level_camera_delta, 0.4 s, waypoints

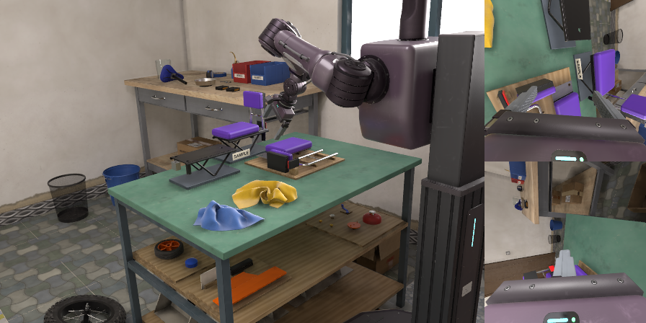R 436 424 2036, -58 50 64, 45 86 -25, 0. L 92 437 1739, -41 80 44, -31 -58 75, 110. Base. Camera 630, -2 32 95, 100 5 0

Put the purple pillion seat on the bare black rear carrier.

R445524504538466476500 L518518543499550522500 B500500500
